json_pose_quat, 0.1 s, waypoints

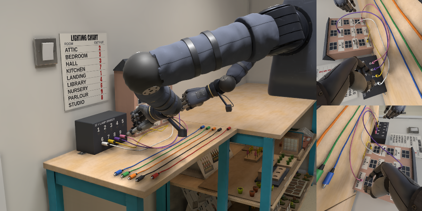R 590 -224 863, 76 -31 -57, 38 92 1, 6, tips 15 32 124, 16 62 125, 7 43 73, -10 41 66, -21 40 59. L 569 181 859, 72 37 -59, -49 87 -4, 6, tips 15 -32 124, 16 -62 125, 6 -43 74, -10 -40 66, -21 -39 60. Base. Camera -183 1057 1199, 57 -79 -21, -81 -58 -1
{"right": {"position": [0.590, -0.224, 0.863], "rotation": [0.453, 0.175, 0.870, -0.086], "gripper": 0.006, "thumb": [0.015, 0.032, 0.124], "index": [0.016, 0.062, 0.125], "middle": [0.007, 0.043, 0.073], "ring": [-0.010, 0.041, 0.066], "little": [-0.021, 0.040, 0.059]}, "left": {"position": [0.569, 0.181, 0.859], "rotation": [0.444, -0.234, 0.860, 0.097], "gripper": 0.006, "thumb": [0.015, -0.032, 0.124], "index": [0.016, -0.062, 0.125], "middle": [0.006, -0.043, 0.074], "ring": [-0.010, -0.040, 0.066], "little": [-0.021, -0.039, 0.060]}, "base": [0.000, 0.000, 0.000]}

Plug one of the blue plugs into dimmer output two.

{"right": {"position": [0.576, -0.225, 0.863], "rotation": [0.443, 0.243, 0.854, -0.124], "thumb": [0.015, 0.033, 0.125], "middle": [0.007, 0.043, 0.074], "little": [-0.021, 0.039, 0.060]}, "left": {"position": [0.555, 0.207, 0.860], "rotation": [0.433, -0.298, 0.840, 0.136], "gripper": 0.005, "index": [0.015, -0.062, 0.125], "ring": [-0.010, -0.040, 0.065], "little": [-0.022, -0.039, 0.059]}}
